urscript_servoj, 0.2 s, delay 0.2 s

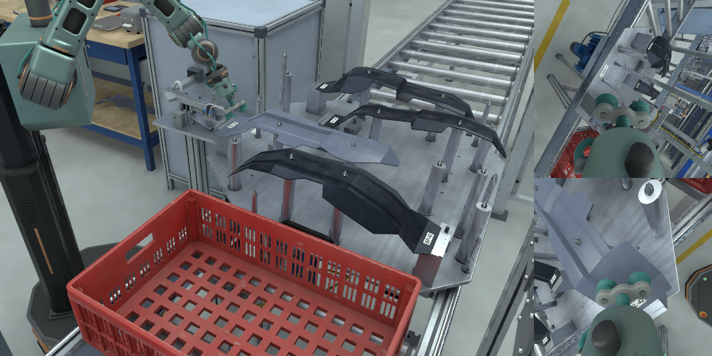R joints 150 -10 7 117 20 -12 -96, 553 -254 1098, 38 -35 -86, -92 -24 -31, 40. L joints 149 26 65 128 51 3 84, 495 62 1248, 67 -29 -68, 64 -23 73, 40. Torso joints 730. Camera 344 -1422 1669, 20 80 -56, 97 -25 0
servoj([2.6225, -0.1789, 0.1252, 2.0358, 0.3499, -0.2180, -1.6801]) # right
rq_move(0) # right
servoj([2.5975, 0.4564, 1.1392, 2.2276, 0.8875, 0.0548, 1.4633]) # left
rq_move(0) # left
set_torso([0.730])

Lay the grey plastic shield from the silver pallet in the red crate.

servoj([2.5859, -0.1707, 0.1059, 2.0114, 0.3456, -0.2021, -1.6927]) # right
servoj([2.5951, 0.4550, 1.1385, 2.2239, 0.8864, 0.0544, 1.4610]) # left
